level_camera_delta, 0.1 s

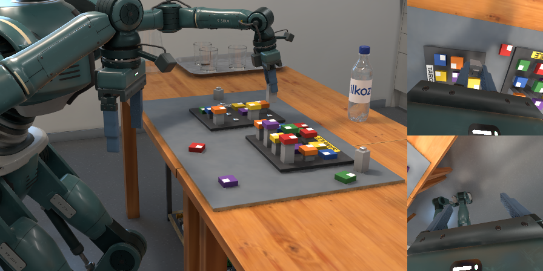R -136 335 907, 0 100 0, -21 0 -98, 110. L 208 452 1627, 20 98 5, 23 0 -97, 25. Base. Camera 1308, 0 35 94, 100 0 0

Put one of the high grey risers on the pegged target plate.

R500500500 L495522492500488500492 B500500500
